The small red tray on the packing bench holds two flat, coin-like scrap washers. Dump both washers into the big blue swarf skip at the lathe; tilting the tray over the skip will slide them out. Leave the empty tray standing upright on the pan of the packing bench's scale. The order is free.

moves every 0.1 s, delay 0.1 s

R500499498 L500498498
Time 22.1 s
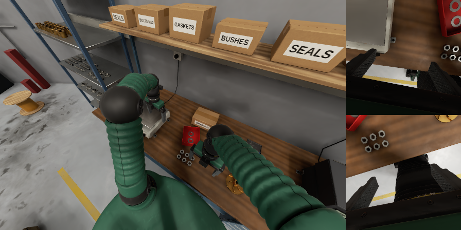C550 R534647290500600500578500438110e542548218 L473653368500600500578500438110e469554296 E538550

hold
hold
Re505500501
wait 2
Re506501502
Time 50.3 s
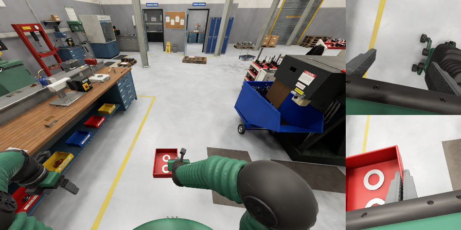C540 R507672342499574567600501501004e539557264 L375657293500600500600500500110e433555252 E500540

B553504481
B555504480
B558504479
B560505478
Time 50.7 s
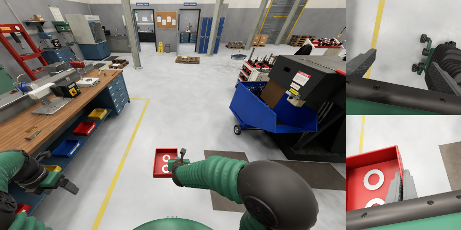C540 R507672342499574567600501501004e540557264 L376657293500600500600500500110e433555251 E500540

B562505477
B564505477
B567505476
B568505475
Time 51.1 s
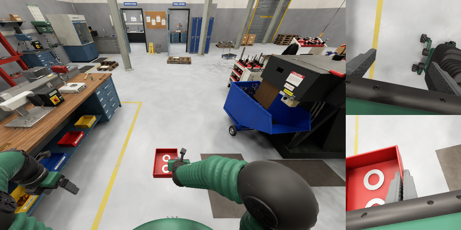C540 R507672342499574567600501501004e540557264 L376657293500600500600500500110e433555251 E500540

B569505475
B571505475
B572506474
B573506474
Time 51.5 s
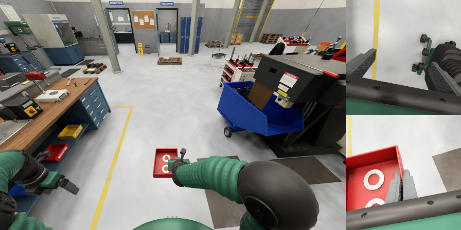C540 R507672342499574567600501501004e540557264 L376657293500600500600500500110e434555251 E500540

B573505474
B574505473
B575506473
B575506473
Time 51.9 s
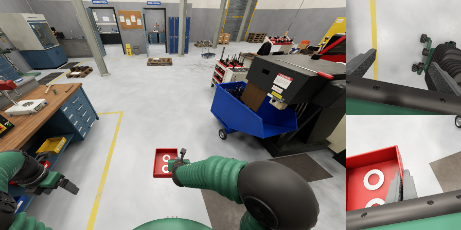C540 R507672342499574567600501501004e540557264 L376657293500600500600500500110e434555251 E500540

B574505473
B574505473
B574505473
B573506474
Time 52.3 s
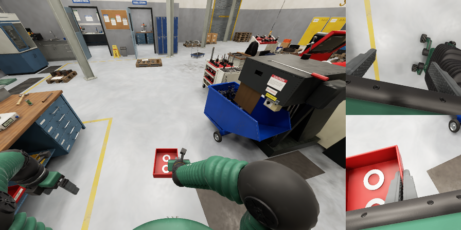C540 R508672342499574567600501501004e540557263 L376657293500600500600500500110e434555251 E500540

B572506474
B572505474
B571505474
B569505475
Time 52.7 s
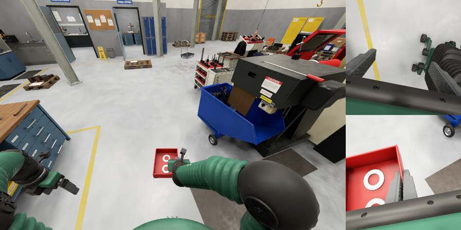C540 R507672342499574567600501501004e540557263 L376657293500600500600500500110e434555251 E500540

B567505476
B565505476
B564505477
B562505478
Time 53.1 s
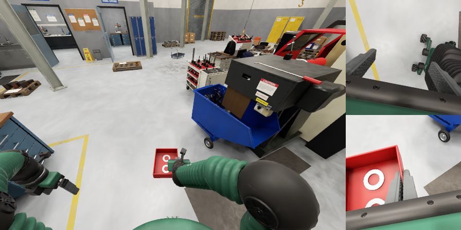C540 R507672341499574567600501501004e540557263 L376657292500600500600500500110e434554251 E500540

B559505479
B557504479
B555504480
B552504481
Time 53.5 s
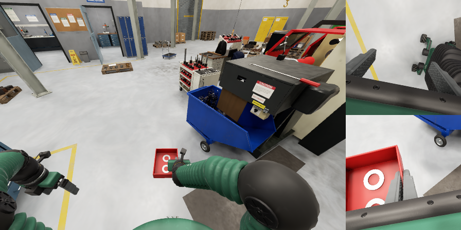C540 R507672341499574567600501501004e540557263 L376657292500600500600500500110e434554251 E500540

B548504482
B546504484
B543504485
B540503486
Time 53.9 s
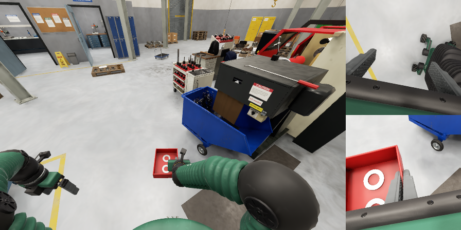C540 R507672341499574567600501501004e539557263 L376657292500600500600500500110e433554250 E500540

B536503487
B534501488
B530501489
B526501490
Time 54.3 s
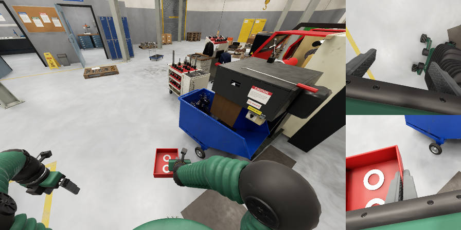C539 R510671343499574567600500501004e545557266 L379657294501600500600499500110e440555253 E500540

B522502492
B519503493
B515503494
B511502496
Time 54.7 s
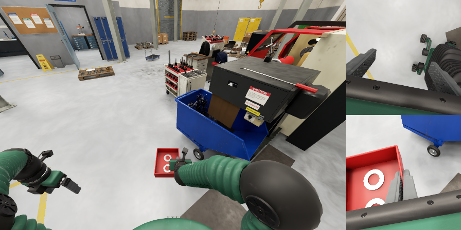C540 R509672343499574567600501500004e541557264 L378656294500600500600500500110e435554251 E500540

B507502498
hold
hold
hold
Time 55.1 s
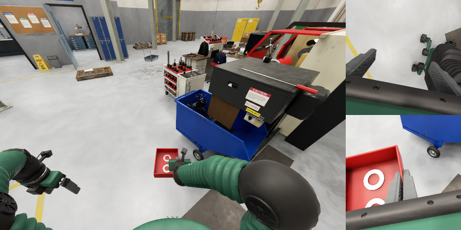C540 R509672343499574567600501501004e543557265 L378657294500600500600500500110e437555252 E500540

hold
hold
hold
hold
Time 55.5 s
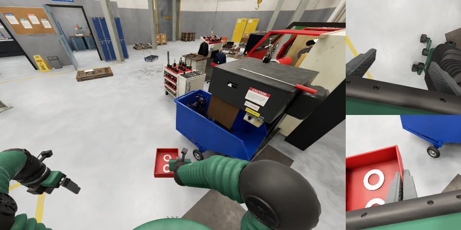C539 R509672343499574567600501501004e542557266 L378656294500600500600500500110e436555253 E500540

hold
hold
hold
hold
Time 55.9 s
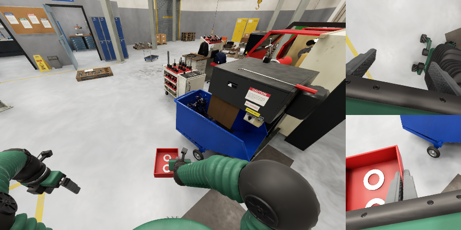C539 R509672343499574567600501501004e542557266 L378657294500600500600500500110e436555253 E500540

hold
B502501499
B506503498
B511504497
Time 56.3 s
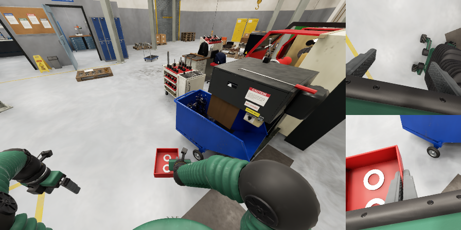C539 R509671343499574567600501501004e542557266 L377656294500600500600500500110e436555253 E500540

B515506495
B519508493
R501501502 B523510492
B528511491
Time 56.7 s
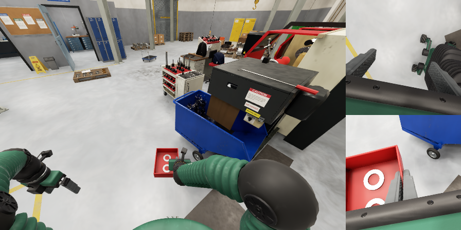C539 R509672343499574567600501501004e542557265 L377656294500600500600500500110e436555252 E500540

B531513490
B535514488
B539515487
B542517486
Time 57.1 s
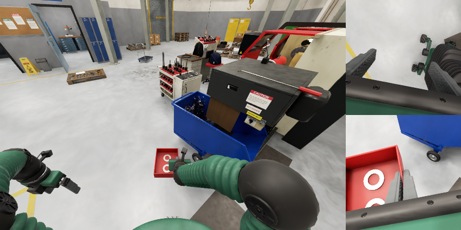C539 R509672343499574567600501501004e542557265 L377657295500600500600500500110e436555251 E500540

B545518485
B548519484
B551521483
B554522482
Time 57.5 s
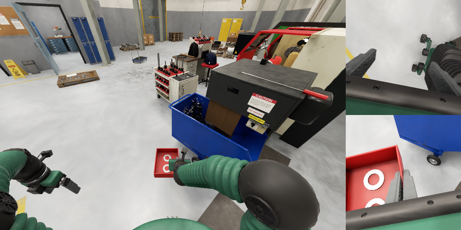C539 R509672343499574567600501501004e543557264 L377657294500600500600500500110e437555250 E500540

B557523481
B559523480
B561523478
B564525478
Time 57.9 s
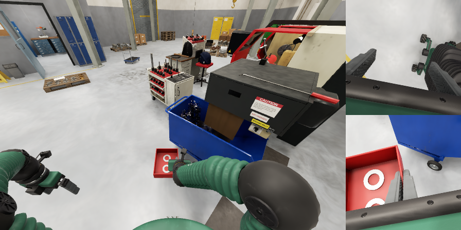C540 R508672341499574567600501501004e540557260 L376656293500600500600500500110e435554246 E500540

B565526478
B566527479
B567527478
B568527477
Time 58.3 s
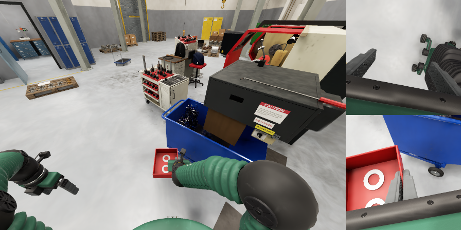C540 R507672342499574567600501501004e541557261 L375657293500600500600500500110e434555248 E500540

B568527477
B569527477
B569527477
B569527477
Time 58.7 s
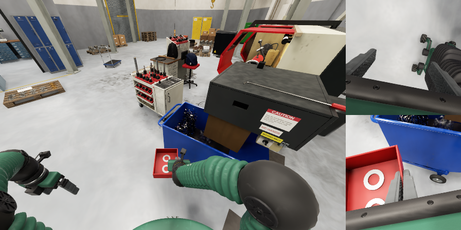C540 R507672342499574567600501501004e541557260 L376657293500600500600500500110e435555247 E500540

B568527477
B567527478
B566526478
B565525478
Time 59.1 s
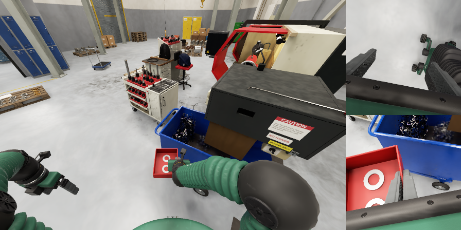C540 R507672341499574567600501501004e541557260 L376657293500600500600500500110e435555247 E500540

B564525479
B562525479
B560524480
B557523481
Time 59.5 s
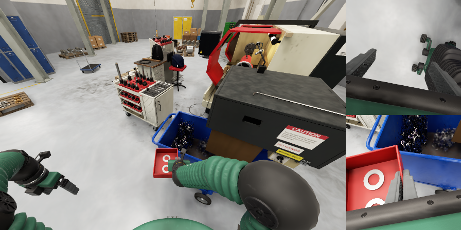C540 R507672341499574567600501501004e541557260 L376657293500600500600500500110e435554247 E500540

B555522481
B552520482
B549519484
B546519485
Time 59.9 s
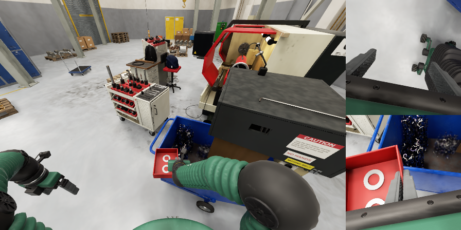C540 R508672341499574567600501501004e541557260 L376657292500600500600500500110e435554247 E500540

B543518485
B539516487
B536514488
B532513489
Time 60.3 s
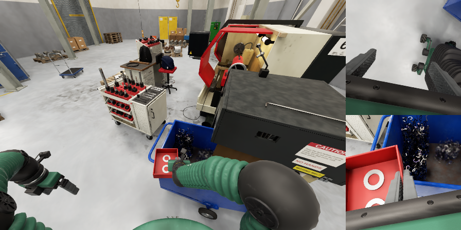C540 R508672341499574567600501501004e541557261 L376657292500600500600500500110e435554248 E500540

B528511491
B524510492
B520508493
B516507494
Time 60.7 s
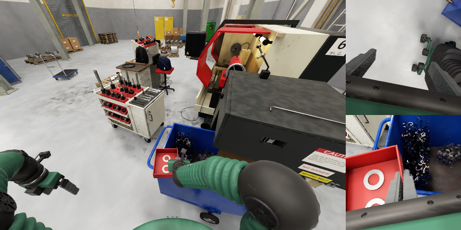C540 R508672341499574567600501501004e540557262 L376657292500600500600500500110e434554249 E500540

B512505496
B508503498
hold
hold
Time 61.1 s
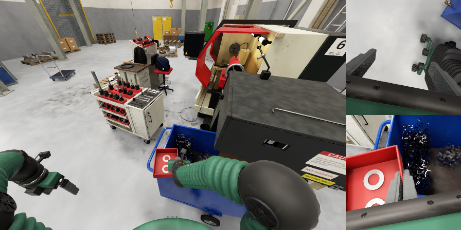C540 R508672341499574567600501501004e540557262 L376657292500600500600500500110e434554250 E500540

hold
hold
hold
hold
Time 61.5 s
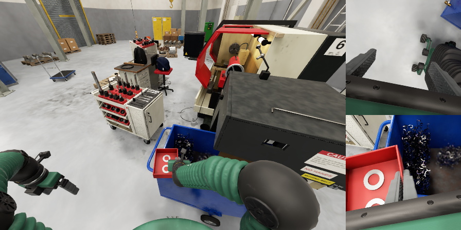C540 R507672342499574567600501501004e539557264 L375656293500600500600500500110e433555251 E500540

R503501508502497498500
R505504518504493494500
R508508528506491492500
R509510535507489490500
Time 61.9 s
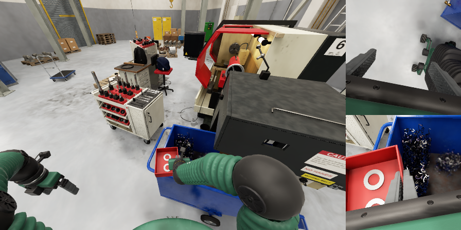C540 R508674347499572570600494507004e539559267 L375657293500600500600500500110e433555251 E500540

R510510539508488489500
R510510539509489488500
R511510538510489488500
R510510537510489488500
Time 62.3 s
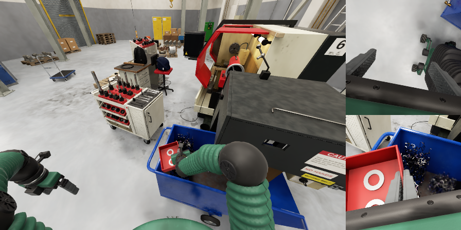C540 R512679363500564577595475521004e539566280 L375657293500600500600500500110e433555251 E500540

R510509536509489487500
R509508535509490486500
R509508533509490486500e493525521
R508507531509491486500e491526519
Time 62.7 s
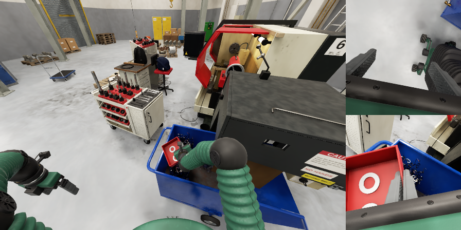C540 R516685379499553585583454530004e538577292 L375657293500600500600500500110e433555251 E500540

R508506528509491485500
R508505526509492485500
R507504524509492485500
R506504522509493484500
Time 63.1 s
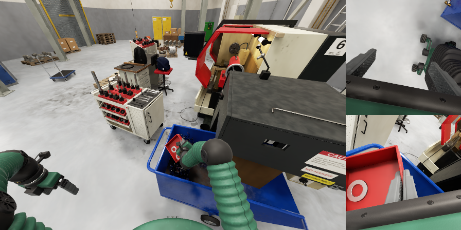C540 R519688392499542591567432532004e535587299 L375657292500600500600500500110e433555251 E500540

R505503519509494484500
R505501517509494484500
R505500514509494484500
R504499511509495484500
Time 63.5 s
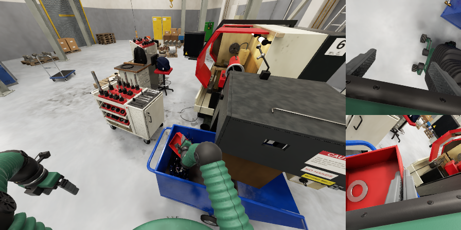C540 R521691400499530595545415527004e532598304 L375657292500600500600500500110e433555251 E500540

R503498507509496483500
R502497505508497483500
R502496502508497483500
R501496500509497483500
